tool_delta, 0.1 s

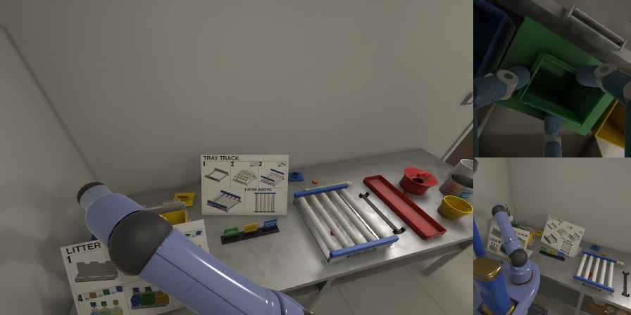R -415 648 441, -10 94 32, 97 3 23, 51, tips 0 -32 145, 29 17 146, -30 18 146. Base. Camera 828, 0 61 79, 100 0 0

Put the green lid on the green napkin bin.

R497500505500500500485t500502499i483497494m518496495 B500500500
